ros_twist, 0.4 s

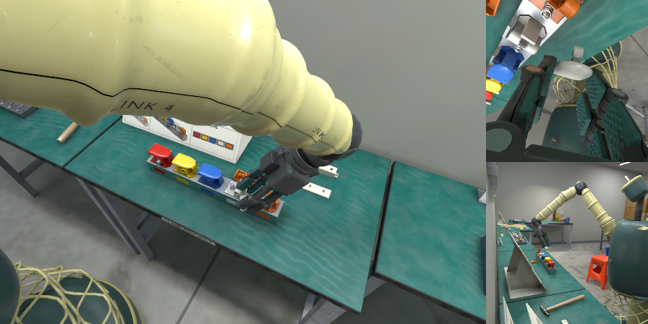R 633 -367 127, -39 43 -81, -74 -67 0, 35. Base. Camera 377 -571 637, 48 42 -77, 67 -74 1

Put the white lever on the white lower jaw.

twist: {linear: {x: 0.063, y: 0.129, z: 0.004}, angular: {x: 0.71, y: 0.42, z: -0.90}}
gripper: {position: 0.027}
cmd_vel: {linear: {x: 0.000, y: 0.000}, angular: {z: 0.000}}
